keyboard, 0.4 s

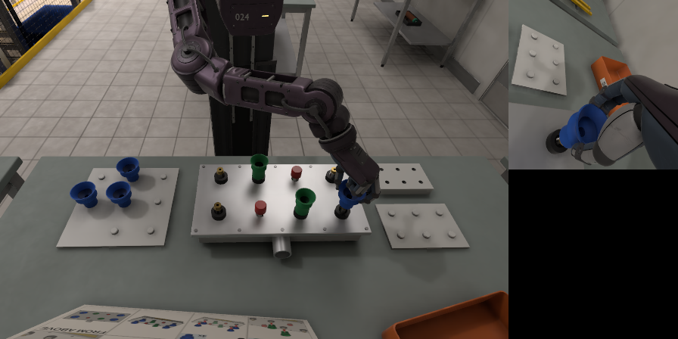R 211 444 350, 1 100 -8, 84 -5 -55, 35, tips 13 14 104, 21 61 105, 5 62 106, -8 35 49, -18 34 44. Base. Camera 583, 2 74 67, 100 -3 0

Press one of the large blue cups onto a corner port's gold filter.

> f14 x15 little 0 1 0
